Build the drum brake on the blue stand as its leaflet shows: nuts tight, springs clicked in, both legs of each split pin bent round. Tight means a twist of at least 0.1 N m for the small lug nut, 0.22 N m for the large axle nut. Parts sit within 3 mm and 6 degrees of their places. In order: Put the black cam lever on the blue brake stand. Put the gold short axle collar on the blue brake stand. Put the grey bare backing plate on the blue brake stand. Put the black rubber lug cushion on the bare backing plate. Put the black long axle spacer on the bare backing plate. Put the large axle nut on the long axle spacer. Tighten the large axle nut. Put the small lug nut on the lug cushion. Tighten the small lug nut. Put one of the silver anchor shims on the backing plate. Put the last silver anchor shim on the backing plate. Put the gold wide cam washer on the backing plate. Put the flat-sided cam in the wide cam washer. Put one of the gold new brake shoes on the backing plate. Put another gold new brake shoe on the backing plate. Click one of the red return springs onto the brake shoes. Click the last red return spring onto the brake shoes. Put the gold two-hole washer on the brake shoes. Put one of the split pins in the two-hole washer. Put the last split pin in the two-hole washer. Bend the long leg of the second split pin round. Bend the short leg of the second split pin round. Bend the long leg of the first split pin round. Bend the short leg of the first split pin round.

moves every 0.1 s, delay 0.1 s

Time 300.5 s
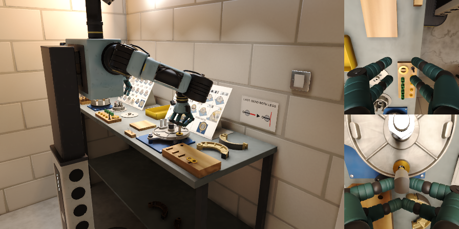C518 R508614554501600501579499561014t519485608i519515608m481506608r481494608e518549478 L421587631500600500419500441032t519524631i519476631m481476631r481523631e345524632

R499507499
R499507499
R500507499
R500507499500500500500
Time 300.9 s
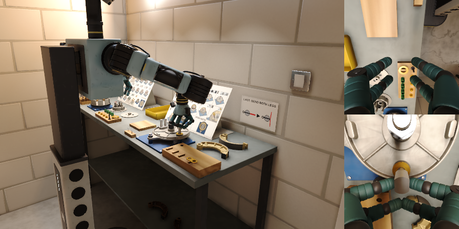C518 R508617554501600501579499561014t519485608i519515608m481506608r481494608e518550479 L421587631500600500419500441032t519524631i519476631m481476631r481523631e345524632

R500507499
R499506499
R500506499
R500506499t500504499i500492495
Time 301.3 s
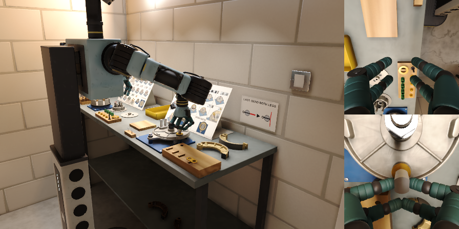C518 R508619554501600500579499561014t519485608i519515608m481506608r481494608e517551479 L421587631500600500419500441032t519524631i519476631m481476631r481523631e345524632

R500507498
R499507498
R499507498
R500506499
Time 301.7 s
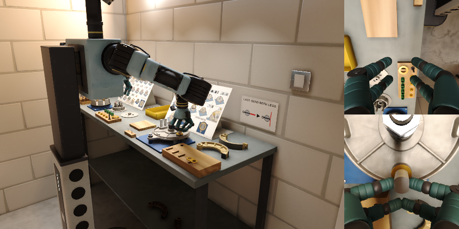C518 R508622554501600500579499561014t519485609i519515608m481506608r481494608e517552479 L421587631500600500419500441032t519524631i519476631m481476631r481523631e345524632

hold
hold
hold
R499501499t500504498i500494496m500495497r500505497
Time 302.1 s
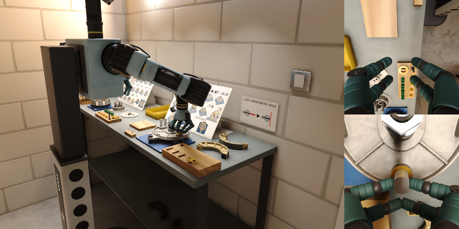C518 R508623554501600501579499561015t519485609i519516608m481506608r481494608e517553479 L421587631500600500419500441032t519524631i519476631m481476631r481523631e345524632

Rt500501499i500498499m500498499r500502499
Rt500499500i500501500m500501500r500499500
Rt500496500i500503500m500503500r500497500
Rt500495500i500505500m500505499r500495499
Rt500491500i500509500m500514500r500487500
Rt500496500i500506500r500487500
Ri500501501r500490501
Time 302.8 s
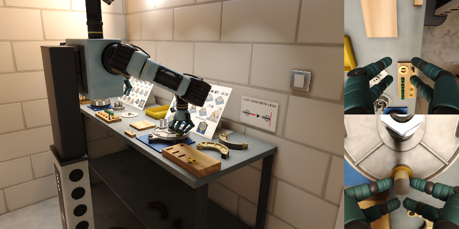C518 R508623554501600500579499561030t519477609i519523609m481517609r481483608e517553479 L421587631500600500419500441032t519524631i519476631m481476631r481523631e345524632

R500499499t500502500
R500495499
R502491498500499500500i500499500
R510485494500498500500
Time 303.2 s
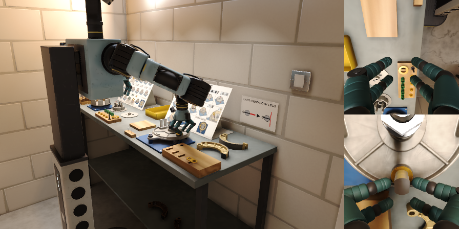C518 R508622554501600500579499562027t519479609i519522609m481521609r481479609e517552479 L421587631500600500419500441032t519524631i519476631m481476631r481523631e345524632

R521482490500495500500
R536485483500492500500
R549490478500490500500
R558497473500488500500e503485480
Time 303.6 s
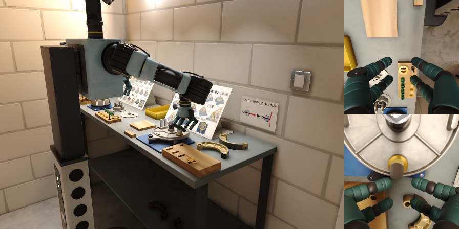C518 R518617550501600501574499567027t519479609i519522609m481521609r481479609e518549474 L421587631500600500419500441032t519524631i519476631m481476631r481523631e345524632

R562501472500487500500
R562504472500487500500
R559506473500487500500
R551510476499489500500
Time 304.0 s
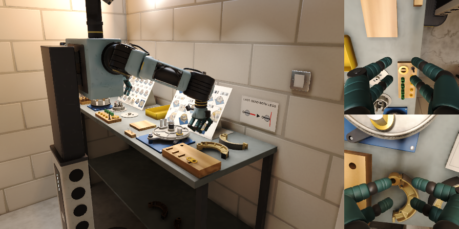C518 R537618542500600501564500577027t519479609i519522609m481521609r481479609e519545469 L421587631500600500419500441032t519524631i519476631m481476631r481523631e345524632

R541513480499491499500
R526511487
R513507493500497499500
hold
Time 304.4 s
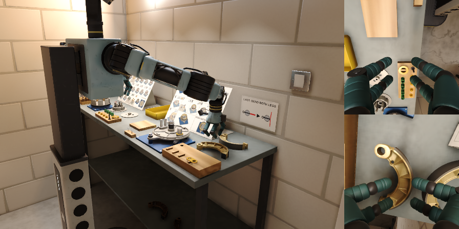C518 R548622537500600500558500582027t519479609i519522609m481521609r481478609e518546469 L421587631499600500419500441032t519524631i519476631m481476631r481523631e345524632

hold
hold
hold
Rt500498503i500501503m500502503r500498503
Rt500489513i500511513m500511513r500489513
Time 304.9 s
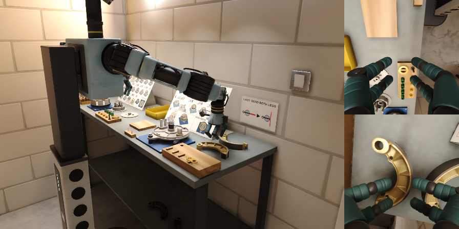C518 R548622537500600500557500582027t519478609i519522610m481522609r481478610e518546469 L421587631499600500419500441032t519524631i519476631m481476631r481523631e345524632

Rt500475521i500527521m500528522r500473521
Rt500462518i500536519m500536519r500464519
Rt500468509i500532510m500533510r500468510
Ri500518503m500518503r500482503
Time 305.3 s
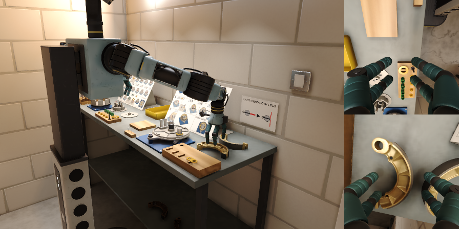C518 R548622537500600500557500582098t519441632i519556632m481556631r481444632e518546469 L421587631499600500419500441032t519524631i519476631m481476631r481523631e345524632

Rt500493499i500511499m500510499r500490499
Ri500505499
Rm500503500
Rt500512500i500488500m500488500r500512500
Ri500488500
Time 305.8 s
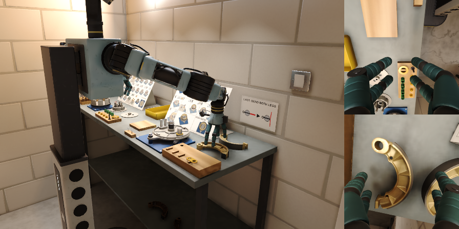C518 R548622537500600500557500582112t519435631i519565631m481565631r481435631e518546469 L421587631499600500419500441032t519524631i519476631m481476631r481523631e345524632

Rt500511500i500489500r500512500
Rt500511499i500490499m500490499r500511499
Rt500511500i500489500m500489500r500511500
Rt500512500i500489500m500488500r500512500
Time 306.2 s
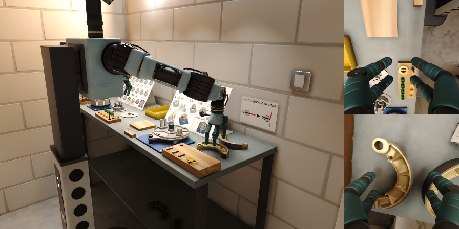C518 R548622537500600500557500582083t519451631i519550631m481550631r481451631e518546469 L421587631499600500419500441032t519524631i519476631m481476631r481523631e345524632

Rt500512500i500488500m500488500r500512500
Rt500511500i500489500m500489500r500511500
Rt500505500i500491500m500495500r500505500
Rt500503500i500495500m500495500r500504500
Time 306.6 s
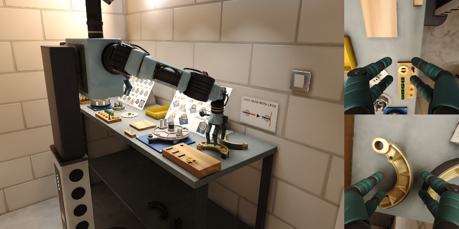C518 R548622537500600500557500582055t519465631i519537631m481536631r481464631e518546469 L421587631499600500419500441032t519524631i519476631m481476631r481523631e345524632

Rt500503500r500504500
Rt500507499i500491499m500489499r500511499
R499502500500499500500t500502500i500496500m500496500r500503500
R499506502500496500500t500498500i500500499m500501500r500499500
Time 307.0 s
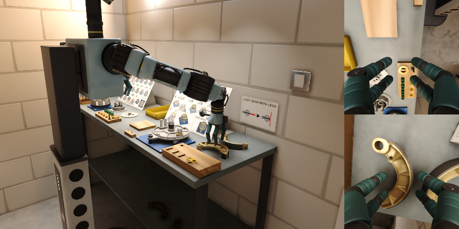C518 R548622537500600500557500582044t519470631i519530631m481530631r481471631e518546469 L421587631499600500419500441032t519524631i519476631m481476631r481523631e345524632

R499510504500495500500i500503500r500496500
R499514504t500498500m500503500
R499515502500497500500
R499516500
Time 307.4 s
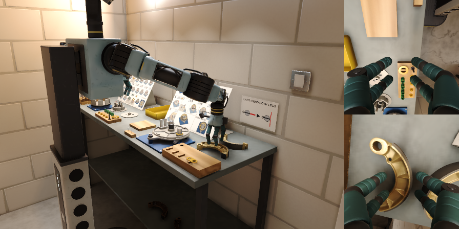C518 R548626538500600500554500584048t519467631i519532631m481532631r481468631e518548471 L421587631499600500419500441032t519524631i519476631m481476631r481523631e345524632

R500515499
R500514499
R500510500
R499506499
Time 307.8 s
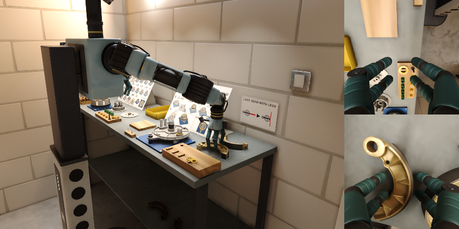C518 R548630538500600500553500585048t519467631i519532631m481533631r481468631e518550473 L421587631500600500419500441032t519524631i519476631m481476631r481523631e345524632

hold
hold
hold
hold
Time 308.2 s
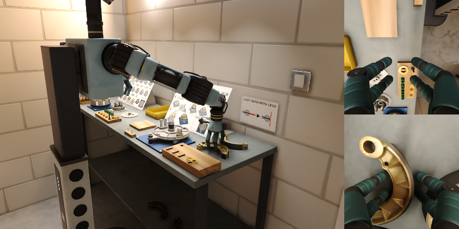C518 R548631538500600500553500585048t519467631i519532631m481533631r481468631e518550473 L421587631499600500419500441032t519524631i519476631m481476631r481523631e345524632

Rt500505500i500495500m500495500r500505500
hold
Rt500505500i500495500m500495500r500505500
Rt500505500i500495500m500495500r500505500
Rt500505500i500495500m500495500r500505500
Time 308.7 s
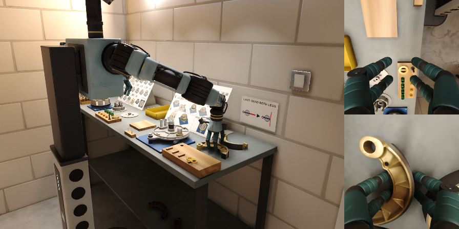C518 R548631538500600500553500585037t519473631i519527631m481527631r481473631e517550473 L421587631499600500419500441032t519524631i519476631m481476631r481523631e345524632

Rt500505500i500495500m500495500r500505500
Rt500502500i500499500m500495500r500505500
Rt500503499i500494499m500494499r500506499
Rt500510497i500484495m500484495r500515495
Rt500516494i500475490m500475490r500524490
Rt500517494i500474489m500473489r500526489
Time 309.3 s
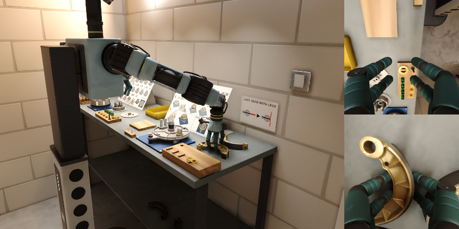C518 R548632538500600500553500585029t518478630i519523631m481523631r481477631e517550473 L421587631499600500419500441032t519524631i519476631m481476631r481523631e345524632

Rr500525490
Ri500475490
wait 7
R500486499
R499472500
R498459504e505484494
R494454510500501500500e506482499
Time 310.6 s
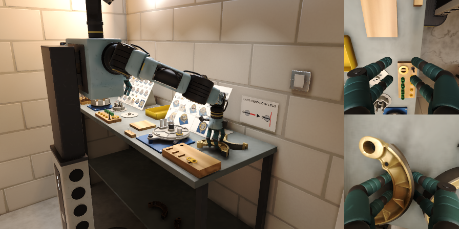C518 R548625538500600500553500585029t518478630i519523631m481523631r481477631e518548471 L421587631499600500419499441032t519524631i519476631m481476631r481523631e345524632

R488457524500502500500e506486511
R482464538500503500500e505492525
R475472552500503500500e504496540
R470477559500503500500e501499548
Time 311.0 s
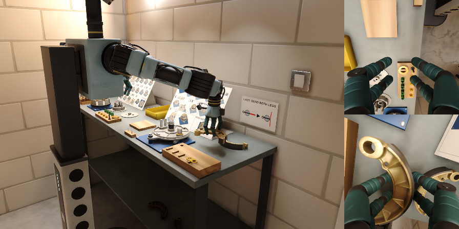C518 R544613548500600500555500583029t518478630i519523631m481523631r481477631e520544477 L421587631499600500419500441032t519524631i519476631m481476631r481523631e345524632

R464480561500504500500e499497552
R458481560500505500500
R451482555500505500500
R446482550500504500500
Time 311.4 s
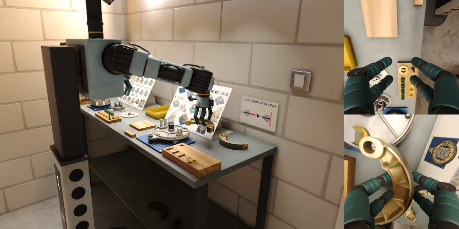C518 R529607570500600499560500580029t518478630i519523631m481523631r481477631e519543493 L421587631499600500419499441032t519524631i519476631m481476631r481523631e345524632

R442483544500504500500
R441485539501504500500
R446493532501504500500
R454500526501503500500
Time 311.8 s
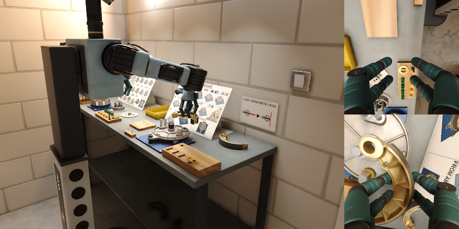C518 R513603582500600500563500578029t518478630i519523631m481523631r481477631e515544505 L421587631499600500419500441032t519524631i519476631m481476631r481523631e345524632

R470503516
hold
hold
hold
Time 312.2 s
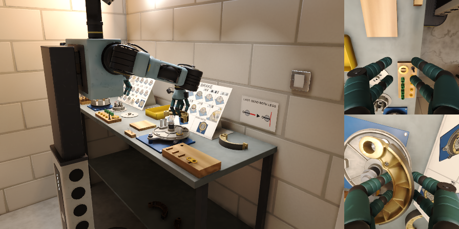C518 R506604586500600500564500577029t518478630i519523631m481523631r481477631e513545509 L421587631499600500419500441032t519524631i519476631m481476631r481523631e345524632

hold
hold
R499500499
R499503499499500500500
R499505499
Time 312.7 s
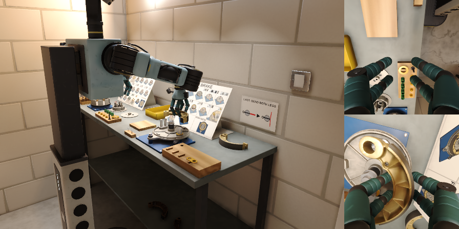C518 R506604586500600500564500577029t518478630i519523631m481523631r481477631e513545510 L421587631500600500419500441032t519524631i519476631m481476631r481523631e345524632

R499506499
R499506499
R499506499
R500506498
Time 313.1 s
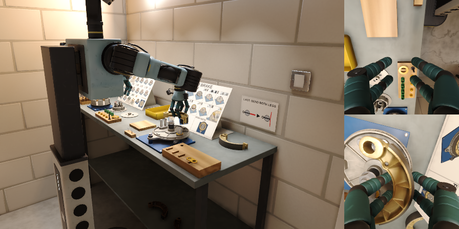C518 R506607586500600499564501577029t518478630i519523631m481523631r481477631e512546510 L421587631500600500419500441032t519524631i519476631m481476631r481523631e345524632

R500506498
R500507498e499500502
R500507498
R500507499
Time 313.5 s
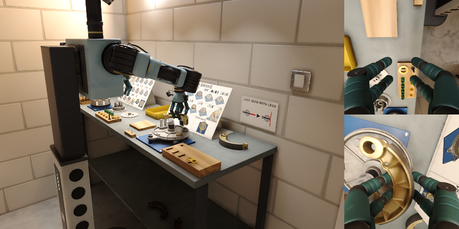C518 R506609586500600499564501577029t518478630i519523631m481523631r481477631e512547510 L421587631500600500419500441032t519524631i519476631m481476631r481523631e345524632

R500507499
R500507499
R500506499
R500506499
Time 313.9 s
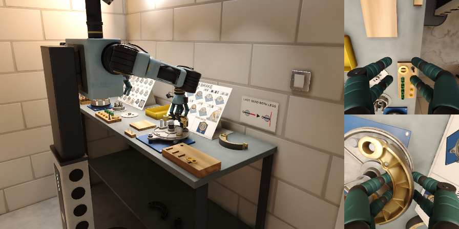C518 R506612586500600499564501577029t518477630i519523631m481523631r481477631e511548510 L421587631500600500419500441032t519524631i519476631m481476631r481523631e345524632

R500506499
R500507499
R500507499
R500507499
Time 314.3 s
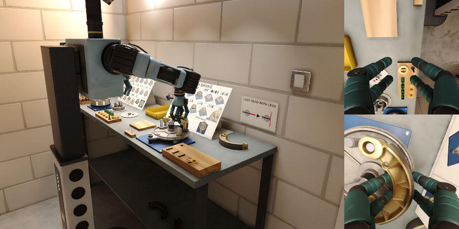C518 R506614586500600499564501577029t518477630i519523631m481523631r481477631e511549511 L421587631500600500419500441032t519524631i519476631m481476631r481523631e345524632

R500507498
R500507498
R500506498
R500506499t501515495i499475490m499474489r499525490
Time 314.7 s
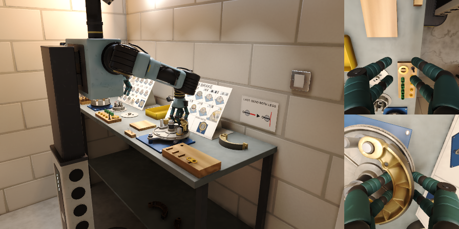C518 R506617586500600499564501577029t518478630i519523631m481523631r481477631e510550511 L421587631500600500419500441032t519524631i519476631m481476631r481523631e345524632

R500506499i499475490m499474489r499525490
R500505499i499475490m499474489r499525490
Ri499475490m499474489r499525490
Ri499475490m499474489r499525490
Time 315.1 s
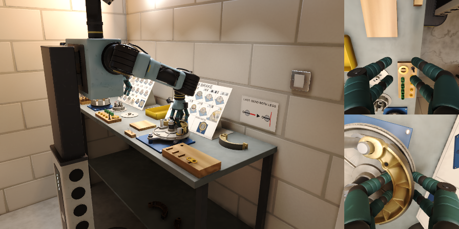C518 R506618586500600499564501577029t518477630i519523631m481523631r481477631e510551511 L421587631500600500419500441032t519524631i519476631m481476631r481523631e345524632

Ri499475490m499474489r499525490
Ri499475490m499474489r499525490
Ri499475490m499474489r499525490
Ri499475490m499474489r499525490
R499501497500502500500i499475490m499474489r499525490
R499501497500503500500i499475490m499474489r499525490
Ri498475490m499474489r499525490
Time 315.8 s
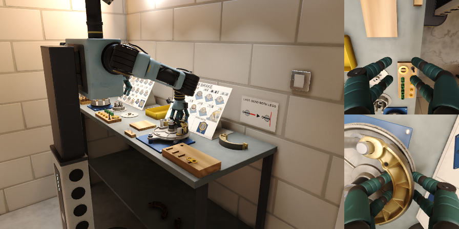C518 R506618586500600499564500577029t518477630i519523631m481523631r481477631e510551511 L421587631500600500419500441032t519524631i519476631m481476631r481523631e345524632

R500500497500502500500i498475490m498474489r498525490
Ri498476490m498474489r498525490
Ri498476490m498474489r498524490
Ri498476490m498474489r498524490
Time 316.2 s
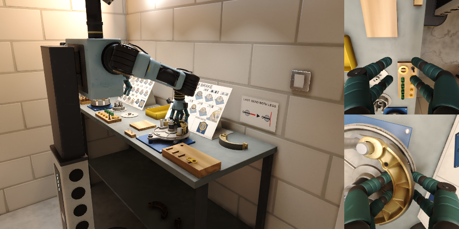C518 R506618586500600499565500576029t518477630i519523630m481523631r481478631e510551510 L421587631500600500419500441032t519524631i519476631m481476631r481523631e345524632

Ri498476490m498474489r498524490
R500499498i498476490m498474489r498524490
Ri498476490m498474489r498524490
Ri498476490m498474489r498524490
Ri498476490m498474489r498524490
Ri498476490m498474489r498524490
Ri498476490m498474489r498524490
Ri498476490m498474489r498524490
Ri498476490m498474489r498524490
R500499498500500500500t501511497i499482494m499481493r499518494
Rt500503500i500495499m500494499r500505499
Rt500499500i500501500m500501500r500499500
Rt500497500i500503500m500503500r500497500
Rt500495500i500505500m500505500r500494500
Rt500494500i500506500m500506500r500493500
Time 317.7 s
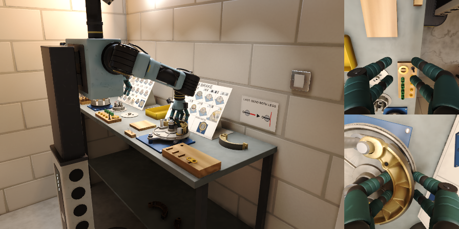C518 R506618585500600499565501576036t518474631i519526631m481527631r481474631e510551510 L421587631500600500419500441032t519524631i519476631m481476631r481523631e345524632

Rm500504500r500495500
R499500499i500502500
R499499499
R499495499
R501488497
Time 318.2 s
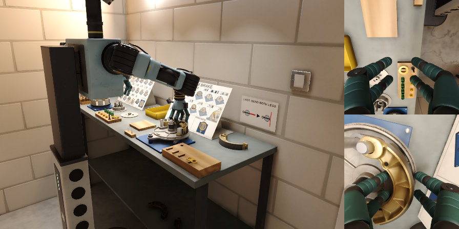C518 R506618586500600499566501576045t518469631i519530631m481531631r481469631e510551510 L421587631500600500419500441032t519524631i519476631m481476631r481523631e345524632

R509479492500502500500
R519473485500504500500
R534476476500508500500
R546484467501511500500
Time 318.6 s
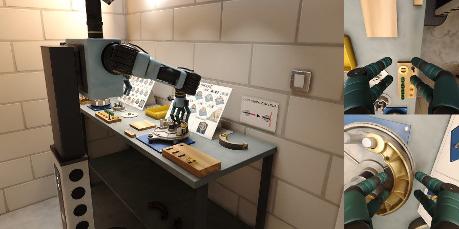C518 R509612583500600499567500574045t518469631i519530631m481531631r481469631e513548506 L421587631500600500419500441032t519524631i519476631m481476631r481523631e345524632

R555492461500513500500
R559496458500514500500
R561499456500514500500e511492466
R562500455500514500500
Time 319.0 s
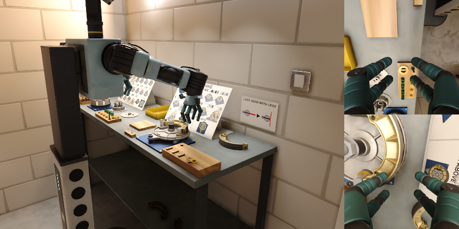C518 R526609572500600500577500564045t518469631i519530631m481531631r481469631e518546495 L421587631500600500419500441032t519524631i519476631m481476631r481523631e345524632

R563501455500514500500
R562502456500514499500
R561504457500514499500
R558508458500514499500
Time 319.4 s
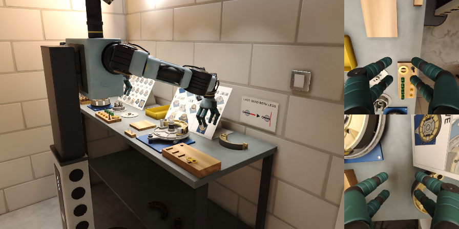C518 R546610558500600500586500551045t518469631i519530631m481531631r481469631e520544486 L421587631500600500419500441032t519524631i519476631m481476631r481523631e345524632

R554514460500513499500
R548520465500511499500
R538528472500509499500
R526532480500506499500
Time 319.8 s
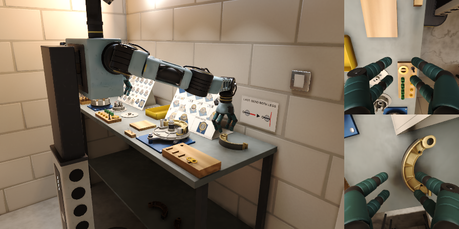C518 R563614546499600500592501539045t518469631i519530631m481531631r481469631e519546485 L421587631500600500419500441032t519524631i519476631m481476631r481523631e345524632

R514525489
hold
R501505498
hold
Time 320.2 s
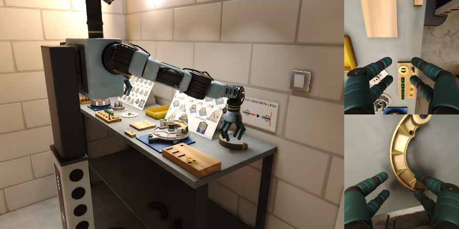C518 R569622542500600500594500535045t518469631i519530631m481531631r481469631e518548487 L421587631499600500419500441032t519524631i519476631m481476631r481523631e345524632

hold
R498500501
R493500511
R487501523500501500500
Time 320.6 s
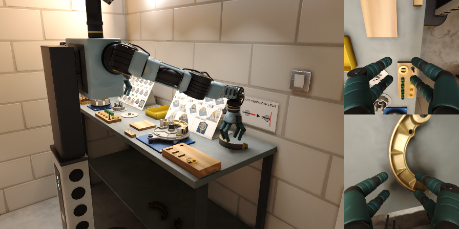C518 R568622543500600500594500535045t518469631i519530631m481531631r481469631e518548488 L421587631499600500419500441032t519524631i519476631m481476631r481523631e345524632

R483504530e496500523
R483507529
R488506520500501500500
hold
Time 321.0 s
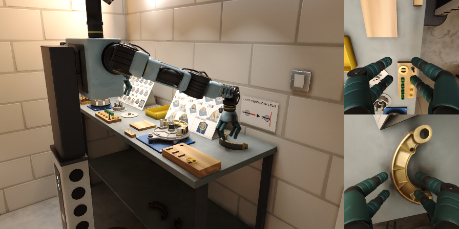C518 R564624551500600500594500534045t518469631i519530631m481531631r481469631e517548494 L421587631499600500419500441032t519524631i519476631m481476631r481523631e345524632

R497501503
hold
hold
hold
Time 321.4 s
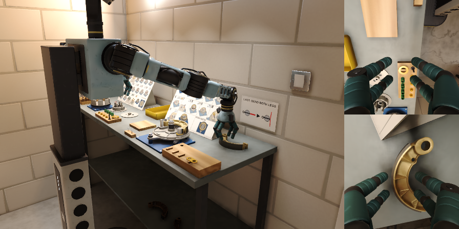C518 R563624553500600500594500534045t518469631i519530631m481531631r481469631e517549495 L421587631500600500419500441032t519524631i519476631m481476631r481523631e345524632

R499508499
R499517499
R499521499
R499518499
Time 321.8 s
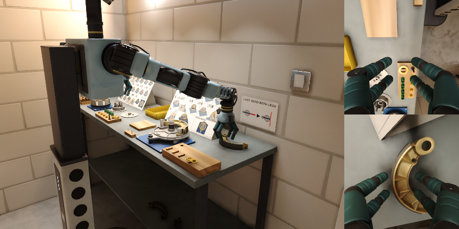C518 R563628553500600500594500534045t518469631i519530631m481531631r481469631e515550497 L421587631500600500419500441032t519524631i519476631m481476631r481523631e345524632

R500511499
hold
R499502498
hold
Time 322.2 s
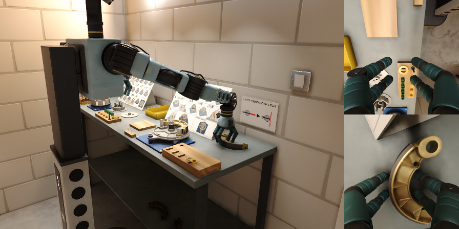C518 R563631553500600500594500534045t518469631i519530631m481531631r481469631e515551499 L421587631500600500419500441032t519524631i519476631m481476631r481523631e345524632

hold
hold
Rt501504500i500495500m500495500r500505500
hold
Rt500505500m500495500r500505500
